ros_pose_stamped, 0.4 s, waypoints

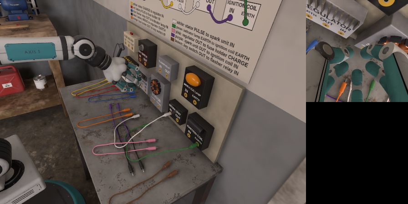R 598 -159 137, 68 -26 -69, -53 -82 -22, 28, tips 0 -22 147, 21 -7 146, 13 18 147, -13 18 147, -21 -7 147. Base. Camera 145 -693 553, 59 55 -59, 71 -70 5
pose: {position: {x: 0.5979, y: -0.1588, z: 0.1368}, orientation: {x: 0.867, y: -0.302, z: 0.396, w: 0.009}}
gripper: {position: 0.0284}
thumb: {thumb_x: 0.0000, thumb_y: -0.0221, thumb_z: 0.1469}
index: {index_x: 0.0211, index_y: -0.0067, index_z: 0.1463}
middle: {middle_x: 0.0130, middle_y: 0.0179, middle_z: 0.1468}
ring: {ring_x: -0.0131, ring_y: 0.0181, ring_z: 0.1470}
little: {little_x: -0.0208, little_y: -0.0070, little_z: 0.1466}
base: {forward: 0.0000, left: 0.0000, turn_left: 0.000}

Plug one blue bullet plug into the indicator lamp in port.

pose: {position: {x: 0.6160, y: -0.1316, z: 0.1007}, orientation: {x: 0.864, y: -0.310, z: 0.397, w: 0.010}}
gripper: {position: 0.0280}
thumb: {thumb_x: 0.0000, thumb_y: -0.0225, thumb_z: 0.1472}
index: {index_x: 0.0208, index_y: -0.0060, index_z: 0.1464}
middle: {middle_x: 0.0131, middle_y: 0.0181, middle_z: 0.1473}
ring: {ring_x: -0.0134, ring_y: 0.0184, ring_z: 0.1471}
little: {little_x: -0.0207, little_y: -0.0069, little_z: 0.1466}
